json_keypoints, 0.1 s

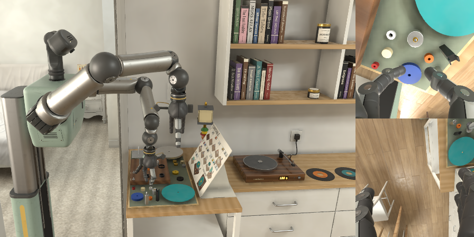R 571 -200 453, 0 0 -100, 0 100 0, 126, tips 0 -75 145, 23 74 147, 0 74 147, -23 74 147. L 441 91 95, -3 -3 -100, 49 -87 1, 29, tips 0 25 145, 23 -102 129, 0 -22 146, -23 -101 131. Base. Camera 519 -1476 954, 4 95 -32, 100 -3 2
{"right": {"points": [571.4, -199.5, 572.6, 571.2, -272.7, 452.8, 571.2, -126.6, 452.5], "thumb": [0.0, -75.3, 145.1], "index": [23.0, 73.6, 146.7], "middle": [0.0, 73.6, 146.7], "ring": [-23.0, 73.6, 146.7]}, "left": {"points": [444.7, 94.4, 214.7, 453.0, 69.4, 95.1, 428.9, 111.7, 94.5], "thumb": [0.0, 24.5, 145.1], "index": [23.0, -102.4, 129.3], "middle": [0.0, -21.9, 146.5], "ring": [-23.0, -100.9, 130.8]}, "base": [0.0, 0.0, 0.000]}

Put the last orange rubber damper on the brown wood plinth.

{"right": {"points": [571.3, -200.9, 572.4, 570.9, -274.1, 452.5, 571.0, -128.0, 452.3]}, "left": {"points": [447.7, 50.7, 205.0, 455.2, 33.3, 84.0, 435.6, 77.9, 86.2], "thumb": [0.0, 24.1, 145.3], "middle": [0.0, -22.0, 146.4], "ring": [-23.0, -103.3, 128.4]}, "base": [-0.2, 0.0, 0.000]}
